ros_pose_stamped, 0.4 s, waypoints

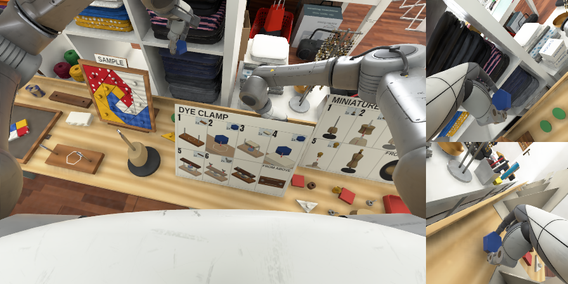R 530 -245 895, -25 -2 -97, 6 -100 0, 28, tips 13 19 134, 17 78 135, 7 48 68, -11 46 60. L 641 102 1215, 9 24 -97, -94 34 0, 28, tips 13 -19 134, 16 -78 135, 7 -48 67, -11 -47 60. Base. Head 0 62. Camera 122 0 1570, 47 0 -89, 0 -100 0
right_pose: {position: {x: 0.5299, y: -0.2449, z: 0.8948}, orientation: {x: 0.992, y: 0.029, z: -0.126, w: 0.005}}
right_gripper: {position: 0.0281}
right_thumb: {thumb_x: 0.0133, thumb_y: 0.0185, thumb_z: 0.1341}
right_index: {index_x: 0.0168, index_y: 0.0775, index_z: 0.1353}
right_middle: {middle_x: 0.0068, middle_y: 0.0482, middle_z: 0.0678}
right_ring: {ring_x: -0.0108, ring_y: 0.0458, ring_z: 0.0602}
left_pose: {position: {x: 0.6409, y: 0.1018, z: 1.2153}, orientation: {x: -0.569, y: 0.812, z: 0.075, w: 0.107}}
left_gripper: {position: 0.0279}
left_thumb: {thumb_x: 0.0134, thumb_y: -0.0190, thumb_z: 0.1338}
left_index: {index_x: 0.0161, index_y: -0.0779, index_z: 0.1354}
left_middle: {middle_x: 0.0066, middle_y: -0.0484, middle_z: 0.0675}
left_ring: {ring_x: -0.0107, ring_y: -0.0468, ring_z: 0.0604}
base: {forward: 0.0000, left: 0.0000, turn_left: 0.000}
head: {pan: -0.001, tilt: 1.082}

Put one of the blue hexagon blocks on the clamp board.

right_pose: {position: {x: 0.5514, y: -0.2493, z: 1.0406}, orientation: {x: 0.965, y: 0.228, z: -0.124, w: 0.029}}
right_gripper: {position: 0.0125}
right_thumb: {thumb_x: 0.0144, thumb_y: 0.0292, thumb_z: 0.1331}
right_index: {index_x: 0.0176, index_y: 0.0686, index_z: 0.1341}
right_middle: {middle_x: 0.0068, middle_y: 0.0482, middle_z: 0.0677}
right_ring: {ring_x: -0.0108, ring_y: 0.0458, ring_z: 0.0601}
left_pose: {position: {x: 0.6406, y: 0.1018, z: 1.2156}, orientation: {x: -0.569, y: 0.812, z: 0.075, w: 0.108}}
left_gripper: {position: 0.0130}
left_thumb: {thumb_x: 0.0134, thumb_y: -0.0298, thumb_z: 0.1320}
left_index: {index_x: 0.0173, index_y: -0.0675, index_z: 0.1335}
left_middle: {middle_x: 0.0066, middle_y: -0.0483, middle_z: 0.0679}
left_ring: {ring_x: -0.0107, ring_y: -0.0461, ring_z: 0.0605}
head: {pan: -0.001, tilt: 1.080}
